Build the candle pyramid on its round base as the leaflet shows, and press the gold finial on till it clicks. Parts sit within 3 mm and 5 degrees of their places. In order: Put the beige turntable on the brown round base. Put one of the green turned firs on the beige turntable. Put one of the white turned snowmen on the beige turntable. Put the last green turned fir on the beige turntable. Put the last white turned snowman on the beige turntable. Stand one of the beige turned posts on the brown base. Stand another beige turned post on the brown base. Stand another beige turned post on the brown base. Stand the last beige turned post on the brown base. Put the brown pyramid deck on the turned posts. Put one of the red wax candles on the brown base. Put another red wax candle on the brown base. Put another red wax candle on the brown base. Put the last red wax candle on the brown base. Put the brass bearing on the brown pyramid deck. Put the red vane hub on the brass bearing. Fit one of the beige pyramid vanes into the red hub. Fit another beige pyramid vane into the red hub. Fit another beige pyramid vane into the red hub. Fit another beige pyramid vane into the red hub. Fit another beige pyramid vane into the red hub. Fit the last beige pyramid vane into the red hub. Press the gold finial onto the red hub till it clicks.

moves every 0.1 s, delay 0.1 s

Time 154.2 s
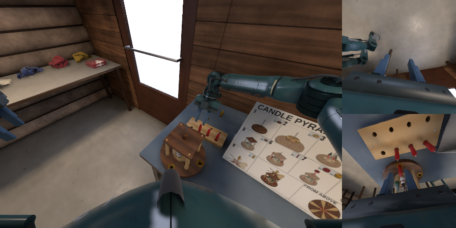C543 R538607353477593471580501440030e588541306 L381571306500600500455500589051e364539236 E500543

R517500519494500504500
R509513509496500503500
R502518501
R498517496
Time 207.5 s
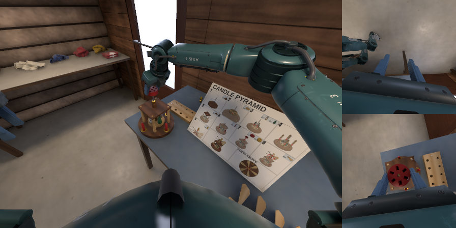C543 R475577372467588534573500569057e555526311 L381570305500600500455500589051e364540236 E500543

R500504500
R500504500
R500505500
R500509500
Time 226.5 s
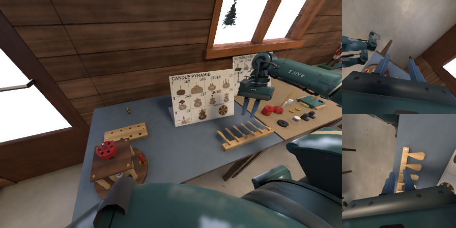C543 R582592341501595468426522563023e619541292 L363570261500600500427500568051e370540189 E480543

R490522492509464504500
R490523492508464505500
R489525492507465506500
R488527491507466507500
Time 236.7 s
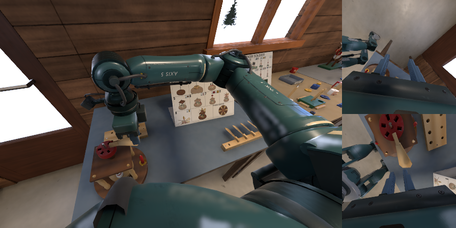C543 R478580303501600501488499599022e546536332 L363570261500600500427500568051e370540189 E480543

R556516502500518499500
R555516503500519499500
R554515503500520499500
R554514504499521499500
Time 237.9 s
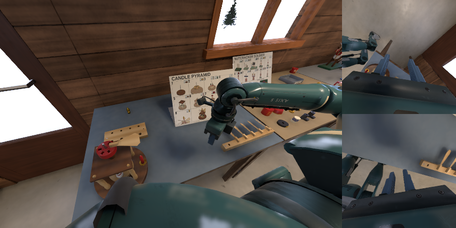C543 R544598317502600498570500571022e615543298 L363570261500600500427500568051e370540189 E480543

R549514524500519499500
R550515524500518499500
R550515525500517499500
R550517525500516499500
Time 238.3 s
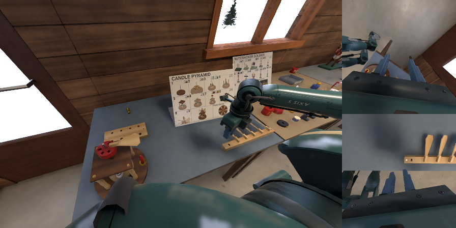C543 R565605328502600497587499550022e623541283 L363570261500600500427500568051e370540189 E480543

R549520524500514499500
R543525521500511499500
R534528515500508499500
R520527509
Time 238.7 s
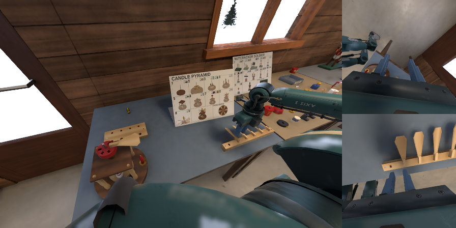C543 R583615336502600496594499534022e624540280 L363570261500600500427500568051e370540189 E480543

R507522503501502500500
R500512500
hold
hold
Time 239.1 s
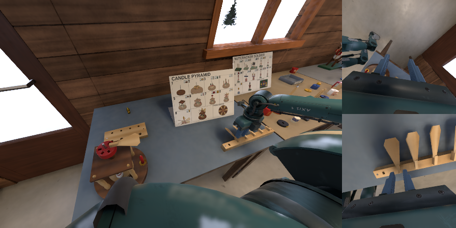C543 R585621337502600496595499533022e624541281 L363570261500600500427500568051e370540189 E480543

R500500500
R500501500
R500505501
R499509501500499500500
R499513501
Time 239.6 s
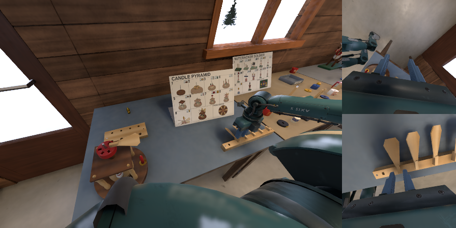C543 R585623337502600497594499533022e624541281 L363570261500600500427500568051e370540189 E480543

R500515500
R500515500
R500514499
R500509500
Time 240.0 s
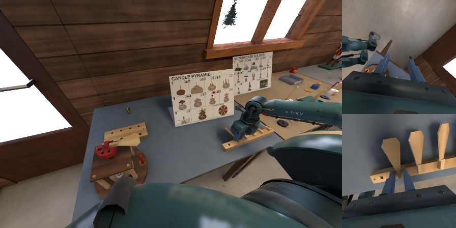C543 R585629337502600496594499533022e623542283 L363570261500600500427500568051e370540189 E480543

hold
hold
R500500500499500500486
hold
hold
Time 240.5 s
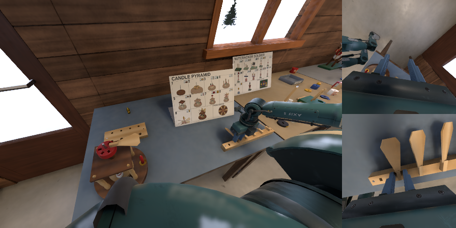C543 R585630337502600496594499533017e623542284 L363570261500600500427500568051e370540189 E480543

hold
R500499500501500500497
hold
hold
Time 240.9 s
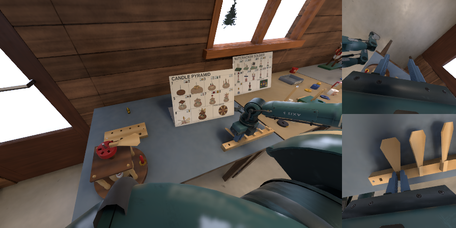C543 R585630337502600496594499533009e623542284 L363570261500600500427500568051e370540189 E480543

hold
R500494500
R500487500
R499481499
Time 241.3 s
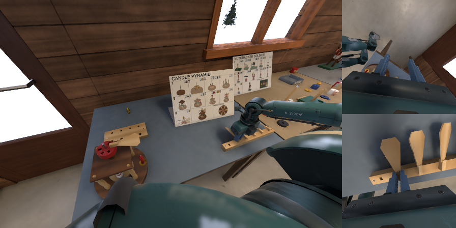C543 R585627337502600496594499533008e623542283 L363570261500600500427500568051e370540189 E480543

R496477498500499500500
R485471494499496500500
R473466488499494500500
R464466483500491500500
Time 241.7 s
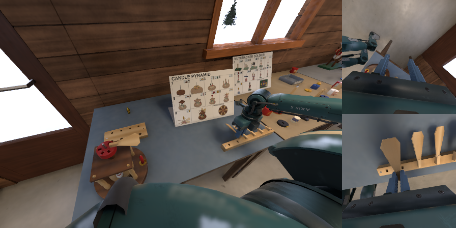C543 R579615334503600496592499538008e624540281 L363570261500600500427500568051e370540189 E480543

R459468480500489500500
R455471479500488500500
R453472479500486501500
R454474479500485501500
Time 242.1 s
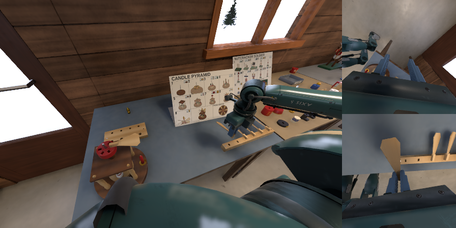C543 R561602326503600498584499554008e622541286 L363570261500600500427500568051e370540189 E480543

R454474479500484501500e484501531 Le500501500
R456475479500484500500
R456474480500483500500
R456475479499483501500
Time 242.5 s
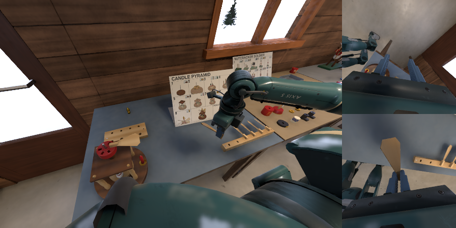C543 R542591316504600499569498573008e613541301 L363570261500600500427500568051e370540190 E480543

R455475480499482501500
R454476480500481501500e456490542
R453478482500481501500e452485539
R452480484499482501500e446486535 Le500500500
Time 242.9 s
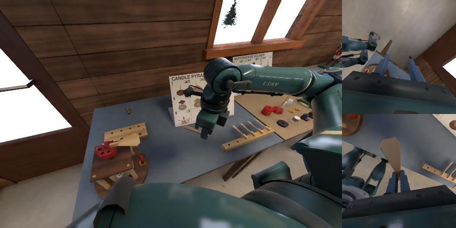C543 R523581308503600501547498588008e595537318 L363570261500600500427500568051e370540190 E480543

R450483486499482501500e442488531
R448486488500481502500
R447489490500481502500
R446491493500482501500
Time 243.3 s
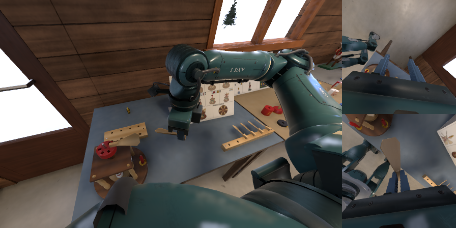C543 R502574303502600501521499598008e570532329 L363570261500600500427500568051e370540190 E480543

R445493495500483501500
R445494496500483501500
R444495497500484502500
R444495497500485502500
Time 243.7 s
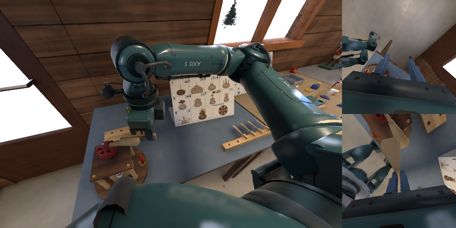C543 R478572301501600501496499600008e545530331 L363570261500600500427500568051e370540190 E480543

R443495497500485501500
R443496497500486501500
R443498498500488501500
R445502498500490501500
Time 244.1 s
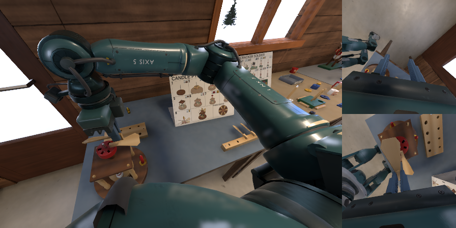C543 R454570299501600500476500597008e522529326 L363570261500600500427500568051e370540190 E480543

R450508498500492501500
R465515499501495502500
R481520501501497502500
R493520502
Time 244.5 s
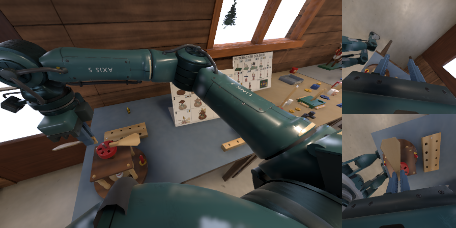C543 R439575298500600501468499595008e510531320 L363570261500600500427500568051e370540190 E480543

R498516501
R500509500500500500500
hold
hold
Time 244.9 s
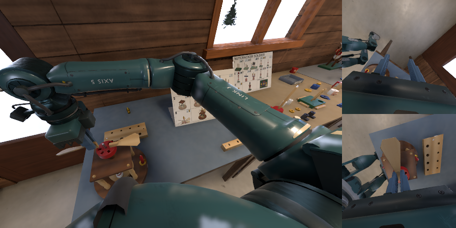C543 R438579298500600501467499594008e509533320 L363570261500600500427500568051e370540190 E480543

hold
R501502501500500501500
R501505501499501502500
R501506501
R501506500499501501500
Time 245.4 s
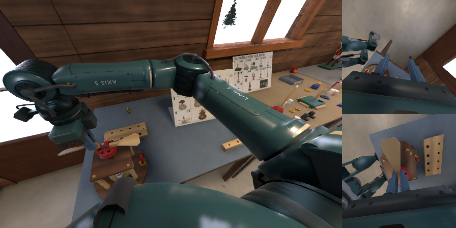C543 R438581298498600500468499595008e511534321 L363570261500600500427500568051e370540190 E480543

R500505500
R500504500
R500504500
R500505500
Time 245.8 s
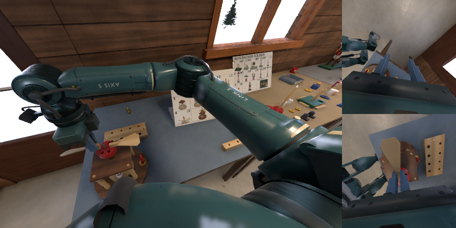C543 R438583298497600499468500595008e511536321 L363570261500600500427500568051e370540190 E480543

R500505500
R500506500500499500500
R500506500500498500500
R500506500
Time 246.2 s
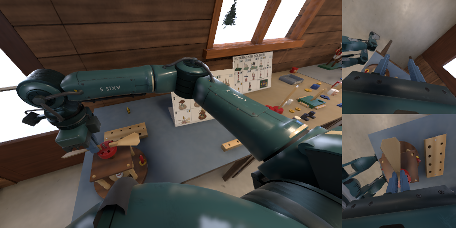C543 R438585298497600499467500594008e511537321 L363570261500600500427500568051e370540190 E480543

hold
hold
hold
hold
R500500500500500500504
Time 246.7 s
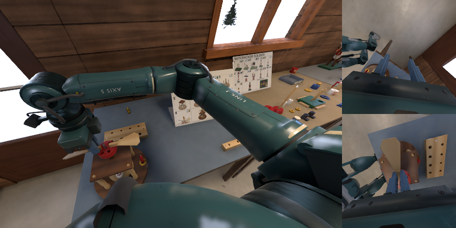C543 R438586298497600499467500594008e511537321 L363570261500600500427500568051e370540190 E480543

hold
hold
hold
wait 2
R500490500
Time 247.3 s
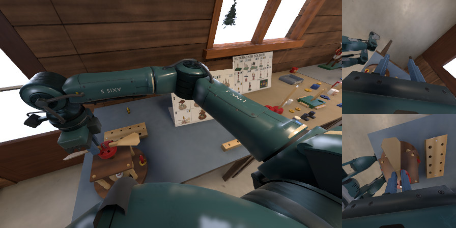C543 R438586298497600499467500594012e511537321 L363570261500600500427500568051e370540190 E480543

R502479500500500500510
R511475501500502500500
R522478503500504500500
R538488505500506500500
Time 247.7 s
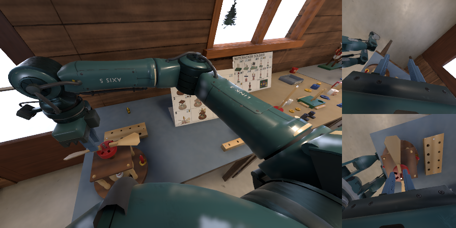C543 R443577299497600499469500595022e515533323 L363570261500600500427500568051e370540190 E480543

R552499505500508499500
R558507505500510499500
R558511505500512499500
R558513505500514499500
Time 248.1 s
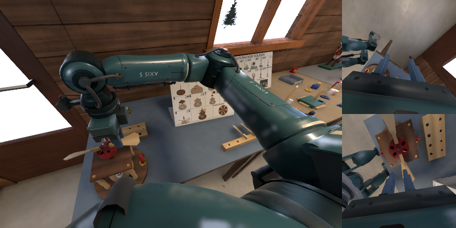C543 R465579301497600500483499599022e535534330 L363570261500600500427500568051e370540190 E480543

R558514506500515499500
R558514506500516498500
R557514505500517498500
R557513505500518498500
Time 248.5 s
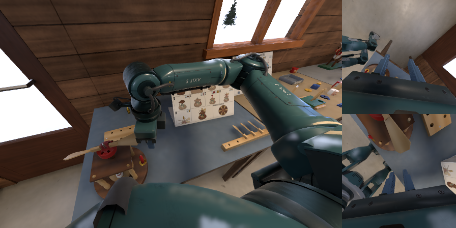C543 R489584303498600501506499600022e559538332 L363570261500600500427500568051e370540190 E480543

R556513506500518498500
R555513507499518498500
R555514509499518498500e563504475
R554513511500519498500
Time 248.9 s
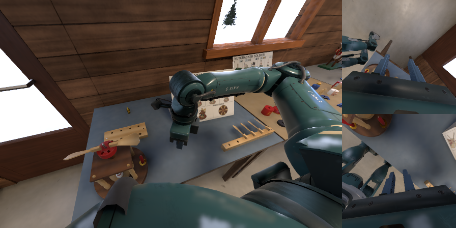C543 R513590306500600501532499595022e586541324 L363570261500600500427500568051e370540190 E480543

R553512513500519499500
R552513516500518499500
R551513518500518498500
R551512521500518498500
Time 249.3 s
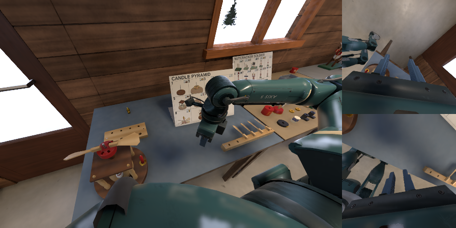C543 R535595313501600500557499582022e609542306 L363570261500600500427500568051e370540190 E480543

R550512522500518498500
R550512523500518499500
R550513524499517499500
R551513524499516499500
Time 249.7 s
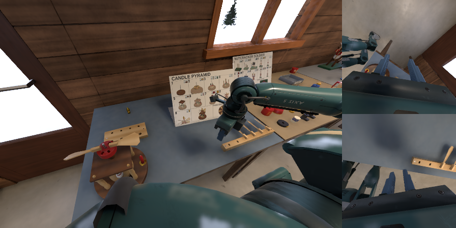C543 R556601323502600499576499565022e621541288 L363570261500600500427500568051e370540190 E480543

R551513524500515499500
R551513524500515499500
R552513525500514499500
R551515525500512499500
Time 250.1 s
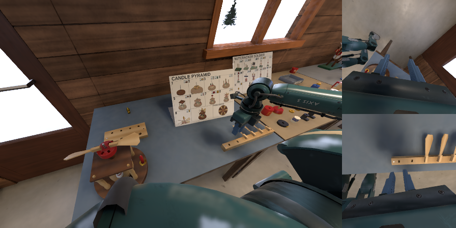C543 R578606333502600497588499547022e625540278 L363570261500600500427500568051e370540190 E480543

R550519523500511499500
R543524519500509499500
R532527515500506499500
R518526508500503499500
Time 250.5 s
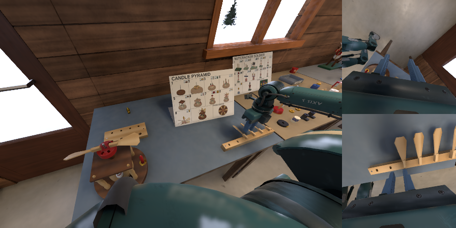C543 R596616342503600496594499535022e625540278 L363570261500600500427500568051e370540190 E480543

R507520503
R501511500
R499504500
hold
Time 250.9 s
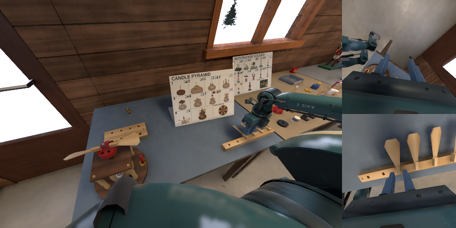C543 R598621342503600496594498534022e624540280 L363570261500600500427500568051e370540190 E480543

hold
R500504500
R501509499500501500500
R501513499
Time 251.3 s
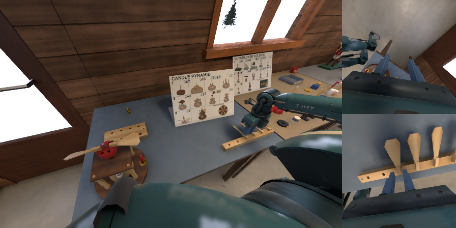C543 R598623342503600496594498533022e624541280 L363570261500600500427500568051e370540190 E480543

R500514499
R500514499
R501512499
R501507500
